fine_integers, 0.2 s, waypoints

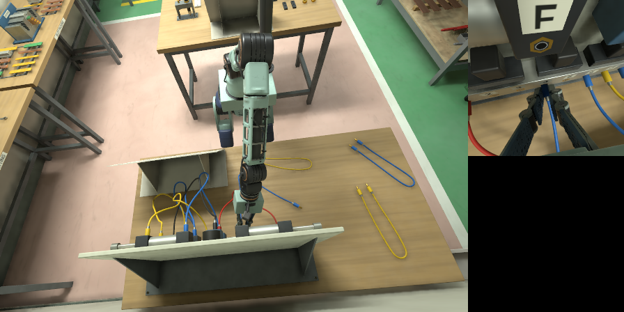R 684 -63 77, 49 -23 -84, -2 -97 26, 13. Base. Camera 818 -11 967, -46 -6 -89, 8 99 -11
68403,-6286,7723,27930,729,7297,1277,0,0,0

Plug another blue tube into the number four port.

68112,-6299,7749,27974,626,7181,2479,-3,0,0
